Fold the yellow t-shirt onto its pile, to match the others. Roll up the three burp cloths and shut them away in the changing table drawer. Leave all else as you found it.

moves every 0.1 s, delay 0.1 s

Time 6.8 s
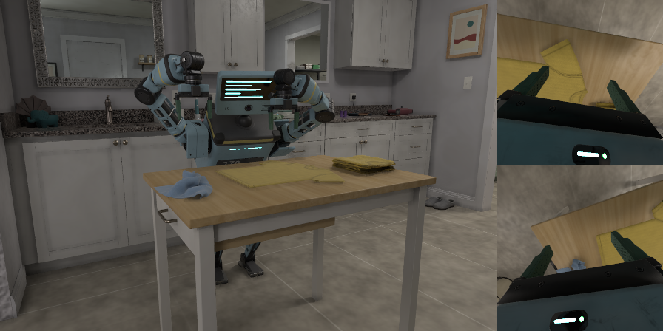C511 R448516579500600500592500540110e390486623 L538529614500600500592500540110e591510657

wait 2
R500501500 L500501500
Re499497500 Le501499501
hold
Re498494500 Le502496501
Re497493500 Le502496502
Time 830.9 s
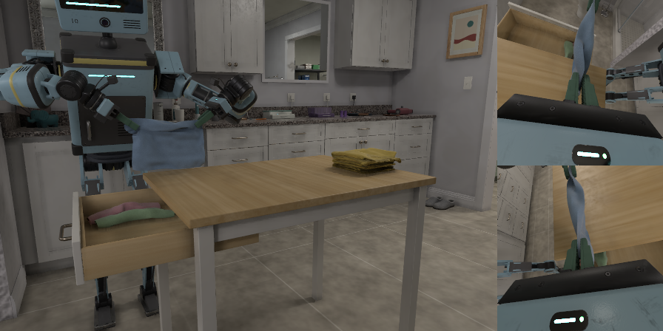C511 R410517519568560543548509413004e296486499 L453518542427560468453490588007e483510632

R491478487503500500500 L494478487502500502500
R491478486504500499500 L493478487501500503500
R491479486504500499500 L493479488502500503500
R491480487504500500500 L494480489502500503500
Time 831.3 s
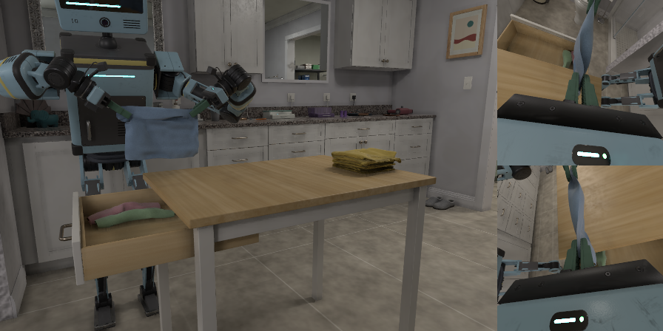C511 R406508514568557546548513413004e293484499 L450508537424557469454485587007e483507624

R492480488504501500500 L495481489502499503500
R492481489504501500500 L495482490502499503500
R493482490504500500500 L495482492503500503500
R494484492504500501500 L496484494503500503500
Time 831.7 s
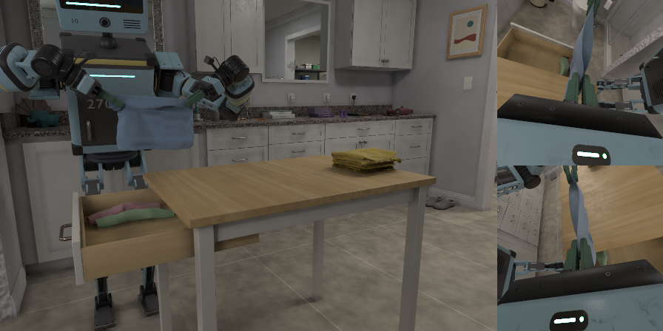C511 R403500509568554549547518414004e291482498 L447500532421555471454480586007e482504617

R495486494504501501500 L498486496503499503500
R495487495505500502500 L498487496504499503500
R495487495506500502500 L499488497505500503500
R496488495506500502500 L499489497506500503500
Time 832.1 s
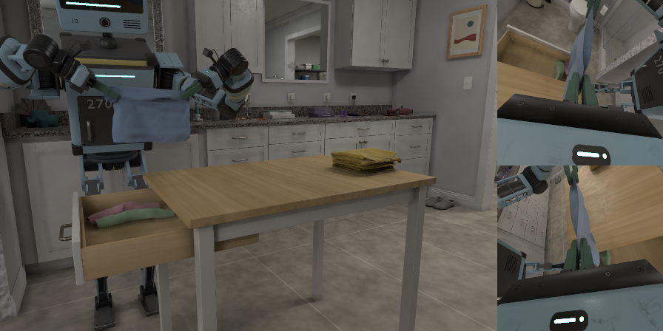C511 R402493507567552553547526415004e292480498 L446494530419552473454473585007e481502612

R497490497506500503500 L500490498506500503500
R497491498506501503500 L501491499505500503500
L501495500503500502500
R499499498
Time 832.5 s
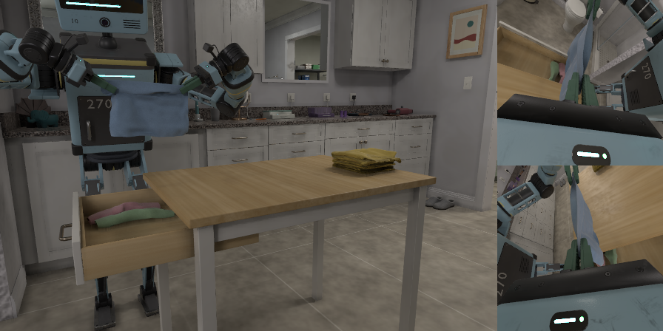C511 R401490507566550556545533417004e292479498 L445490529417550477456465583007e481500609

hold
hold
hold
hold
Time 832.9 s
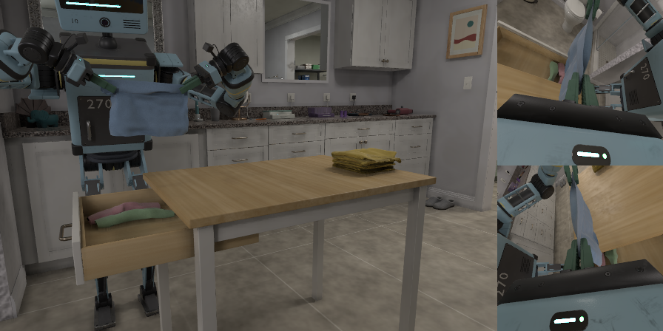C511 R401490506566550556545533417004e292479498 L445490529417550477456465583007e481500609

hold
hold
hold
hold
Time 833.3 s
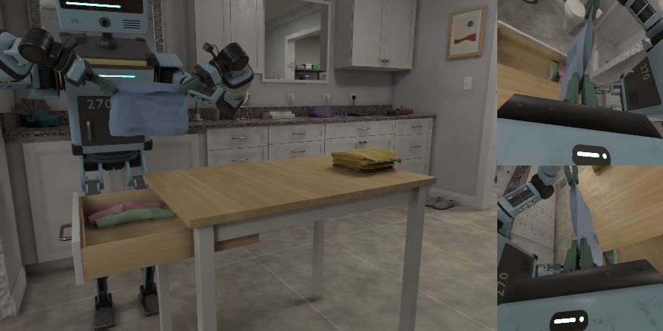C511 R401490506566550556545533417004e292479498 L445490529417550477456465583007e481500609

R499501499501500501500 L502501501502500501500
R498501499506500504500 L501501501507500503500
R497501500511500506500 L499501501511500505500
R496501500514500507500 L499501501513500507500
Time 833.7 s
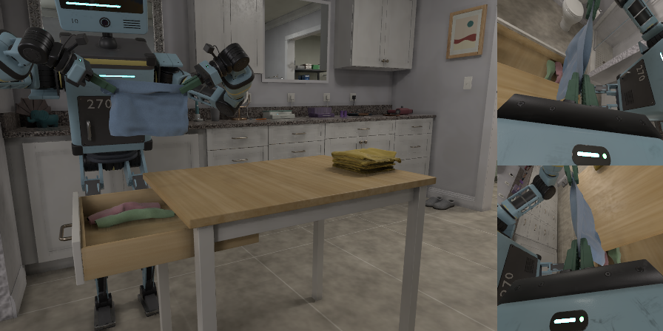C511 R400490507563547561543545421004e294479498 L445490529414547482458454578007e480499607

R496502500515500508500 L499501501515499507500
R497502500514500508500e507500500 L499501501515500507500
R497502500514500508500e506500500 L498502501514500507500
R496502500514500508500 L498502501514500507500
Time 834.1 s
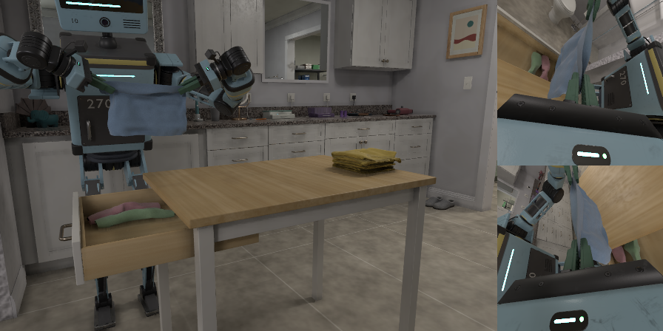C511 R399490507559541570537563432004e297480498 L444490529409541490463436567007e479499604

R496503500515500508500 L498502502515500508500
R497502500515500508500 L498501502515500508500
R497503500515500508500 L498502502515500507500
R497503501514500508500 L498502501515500507500
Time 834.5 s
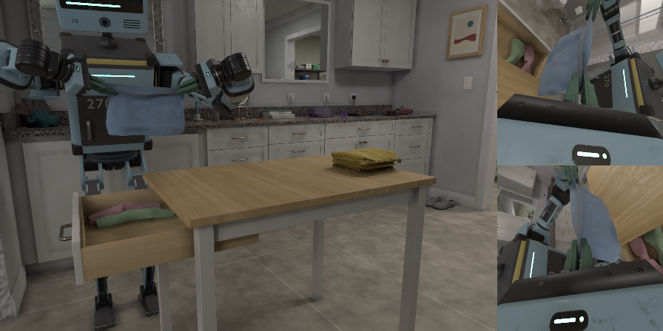C511 R398490507555531578529580447004e299482498 L442491530405532498472419551007e477500602

R496503501515500509500 L498502501515500508500
R496502501515500509500 L498502502515500508500
R497503501515500508500 L498503502515500508500
R497503501515500508500 L498503502515500508500
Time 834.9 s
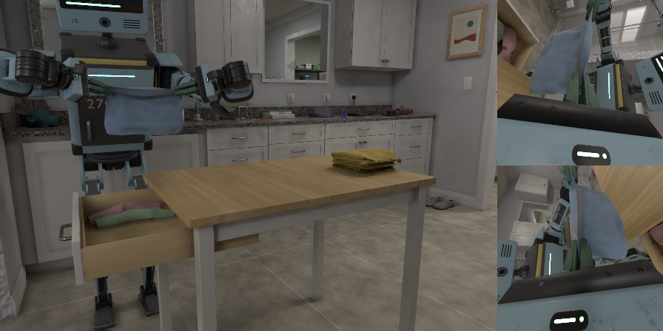C511 R396491508551519584517594469004e301485499 L441492530402518504484406529007e476501600

R496504501516499509500 L497503502515500508500
R496504501516500509500 L497503501515500508500
R496504501516500509500 L498504501516500508500
R496504501515500508500 L498504502516500508500
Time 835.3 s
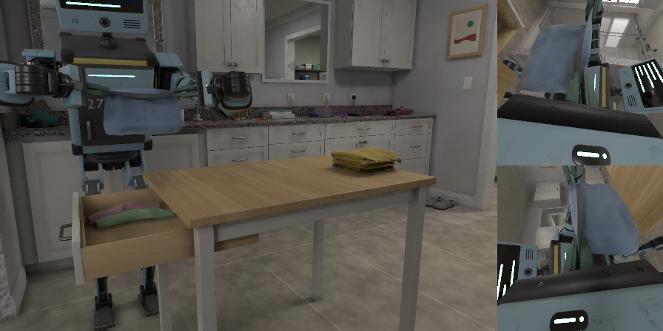C511 R395492508550507587506599489004e301489499 L439493531400507507494401510007e474504600

R497505501515500508500 L497504502516500509500
R496505501516500509500e497507502 L497504502516500509500
R496505501516499509500e496507502 L498504502516500508500
R496505502516500509500e496509502 L498504502516500508500
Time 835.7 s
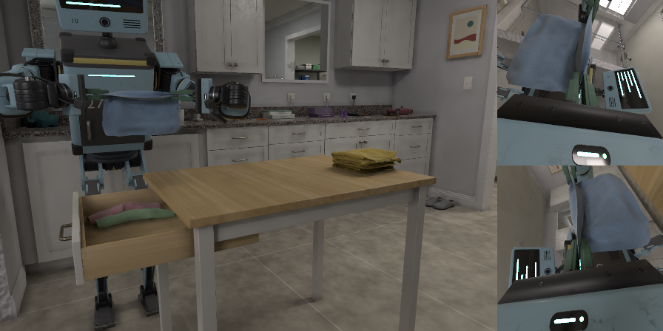C511 R393493508549493587494599511004e300492500 L438494531400493506506401486007e473508602

R496506502516500509500e494511503 L498505502516500509500
R496504501516500508500e493510503 L497504502516499509500
R496506501516500508500 L497505502516499508500
R496505502516500509500 L497504502516500508500
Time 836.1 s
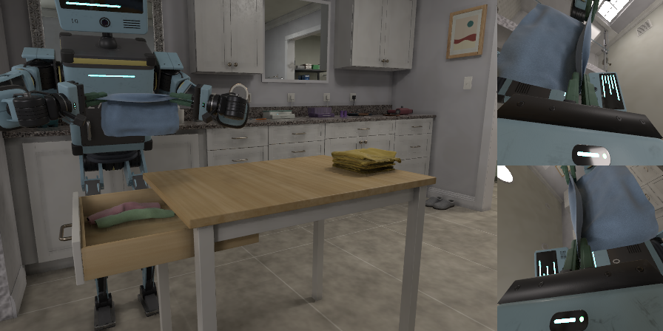C511 R392495509551479583482592534004e297497501 L436496532402479502518409464007e473513606

R496505502516500509500 L497504502516500509500
R496505501516500509500 L497504503516500509500
R495504502516499508500 L497503503516500509500
R495503502516500508500 L497503502516500509500
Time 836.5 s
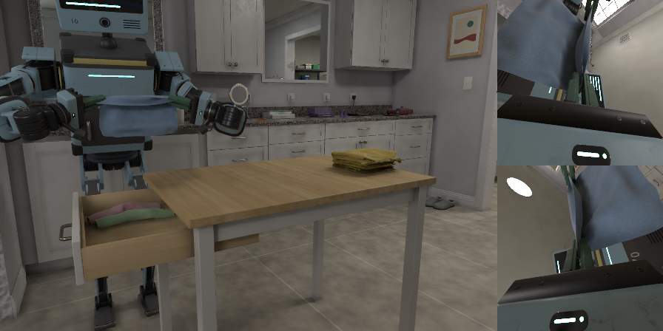C511 R390497510554467577470578555004e293501503 L434497533406467496530423444007e472517611

R496503502516500509500 L498504502516500508500
R496503502516500509500 L498504503516499508500
R496504502516500508500 L497503503516499509500
R495504502516500508500 L497503503516500509500
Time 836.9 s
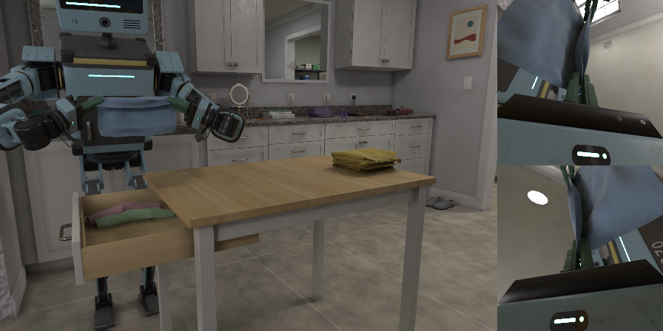C511 R388498511560457568461559571004e287504505 L433498534411457486538443428007e472521618

R495504502516500508500e486502504 L497503503516500509500
R495503502516500509500 L497503503516500509500
R495503503515500509500 L497503503516500508500
R495504503516500508500 L497504503516499508500
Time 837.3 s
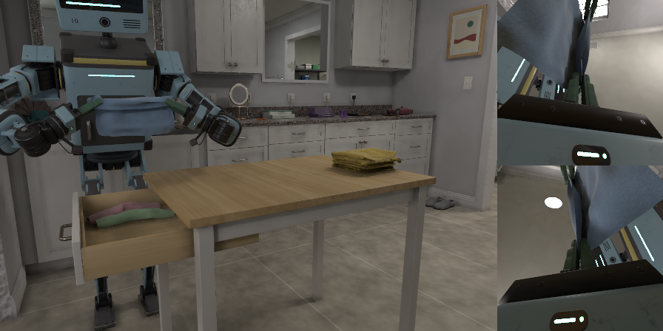C511 R386499512566451557455535582004e281505507 L431499535416451476544466417007e473523625

R495503503516500508500 L497503504516499509500
R495503503516500508500 L496503504516500509500
R495503503516500509500 L496503503516500508500
R495503503516500509500 L496503504516499508500
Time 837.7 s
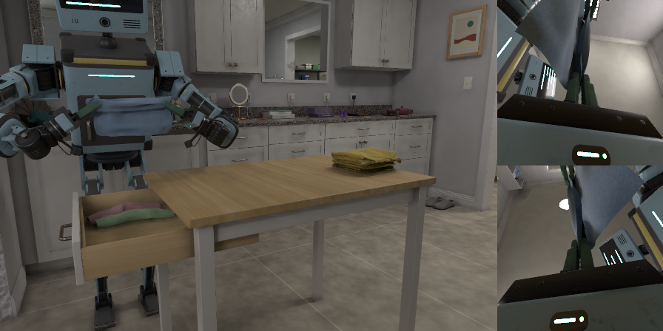C511 R384500513572447545453509588004e274506509 L429500536423448463547493412007e474524633

R495502503516500508500 L496503504516499509500
R495503503516500508500 L497503504516500509500
R495503503516500509500 L497503504516500509500
R495503504516500509500 L496503504516500508500
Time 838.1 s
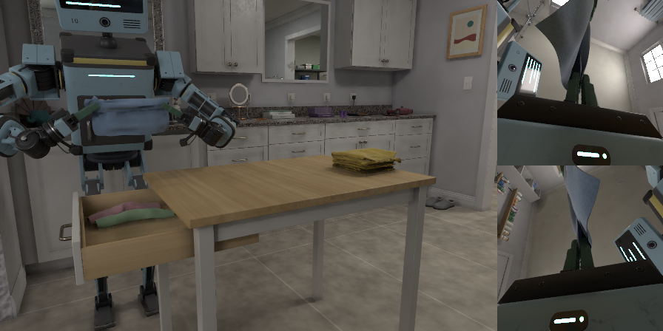C511 R383501514579448532453482586004e267506512 L427501537430448451546520414007e475523641

R494503504515500508500e486494504 L496502504515500508500
R496502502509499505500e491495502 L498502503510499505500
Re497498501
hold
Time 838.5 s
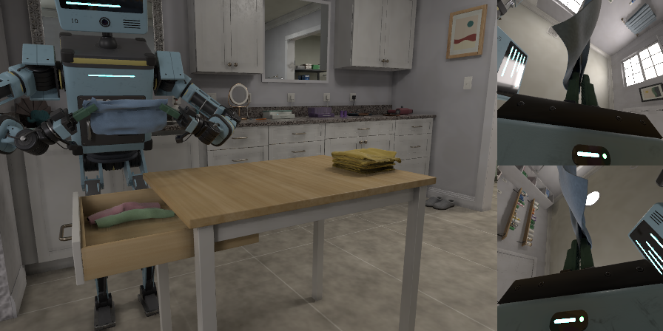C511 R381501515583450525455466583004e263504513 L426502538434451443545536418006e475522645

hold
hold
hold
R498501502504500502500 L500501501504500502500
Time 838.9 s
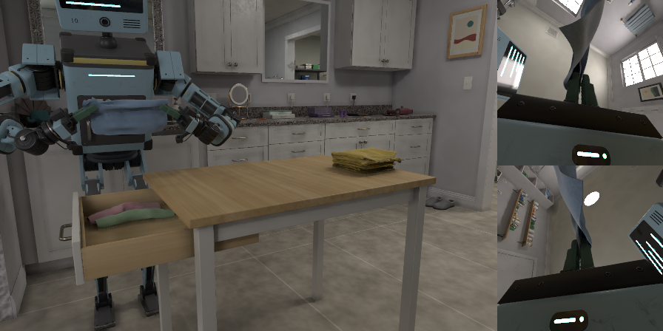C511 R381501515583450525455466582004e263504513 L425502538434451443544536418006e475522645

R497502503508500504500 L498501502508500504500
R496502503509500505500 L497501503509500505500
R497502503510500505500 L498501504510500505500
R498501503511500506500 L499502503511499506500
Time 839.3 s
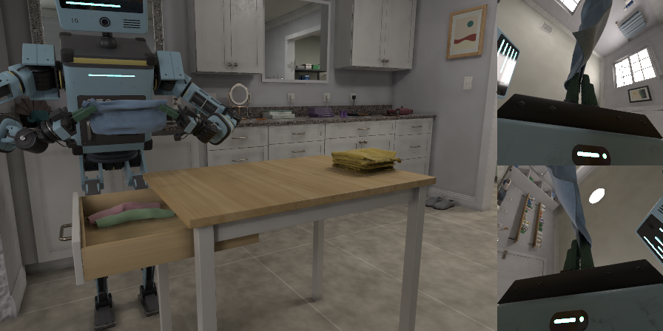C511 R380502516586453519457453577004e260504515 L424502539437455437541549423006e476520649

R498501502511500506500 L499502502511499506500
R498502502512500506500 L499502502512500506500
R499502501512500507500 L499501502513500507500
R499501501513500507500 L500501502513500507500
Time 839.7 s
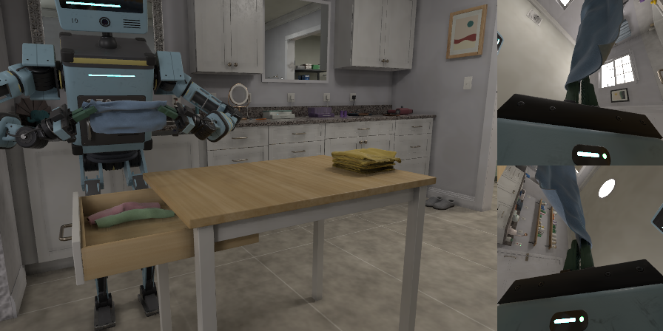C511 R379503517591459511463436567004e256503516 L424503540442461429536566434006e477518653

R499500502514500508500 L500501501514500507500
R499501501515500508500 L500501501515500508500
R499501501515500508500e492494502 L499501502515499508500
R499501501515500508500e492493502 L500501502516499508500
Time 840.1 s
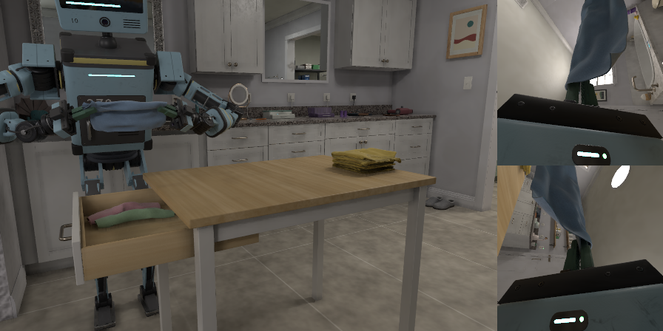C511 R379503518595469503472419551004e252501518 L423503541446471421528582450006e479514656

R499501501516500509500 L500501502516500508500
R499501501516500509500 L500500501515500508500
R499502500516500509500 L500501501516500509500
R500501500516500508500 L501501501517500509500
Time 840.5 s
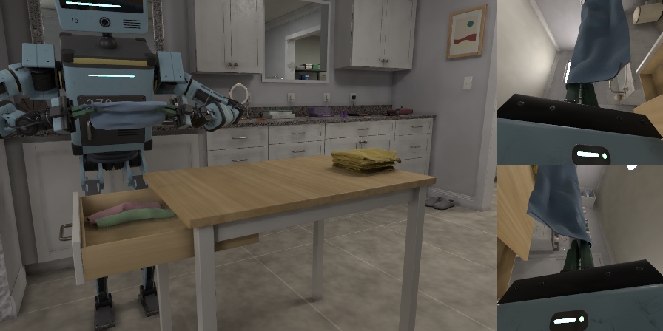C511 R379503518598483497484406530004e249499519 L423503541449483416516595472006e481510659

R500501501517500508500 L501502500517500509500
R500501501516500509500 L501501500516500508500
R500501500516500509500 L501501501516499508500
R500501500516500509500 L501502501516499508500
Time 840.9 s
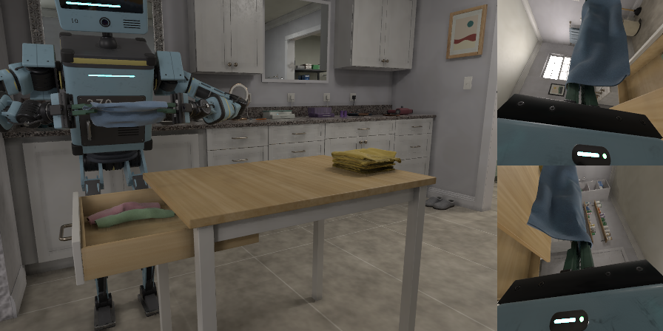C511 R379504518600498495498400503004e248495518 L423504541451500413501600500006e484504659

R501502499516500508500 L502502500516500508500
R503503499516500508500 L504502499516500508500
R505503498516500509500 L506502498516500508500
R506503498516500509500e512468486 L507503498516500508500
